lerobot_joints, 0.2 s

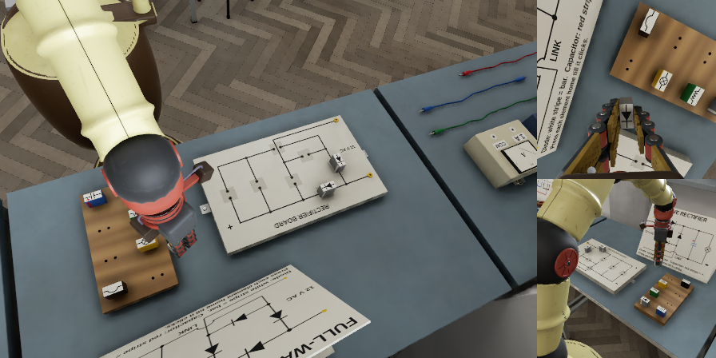R joints -11 24 24 78 0 54 72, 668 129 124, 0 -1 -100, -87 -50 0, 19. Torso joints 259. Camera 883 170 743, -40 24 -88, 35 93 9
{"j1.pos": -11.5, "j2.pos": 24.1, "j3.pos": 23.9, "j4.pos": 77.6, "j5.pos": -0.4, "j6.pos": 54.1, "j7.pos": 72.0, "grip.pos": 14, "t1.pos": 258.8}

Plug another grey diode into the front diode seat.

{"j1.pos": -15.0, "j2.pos": 23.2, "j3.pos": 24.4, "j4.pos": 78.7, "j5.pos": 0.0, "j6.pos": 53.7, "j7.pos": 58.2, "grip.pos": 0, "t1.pos": 258.7}
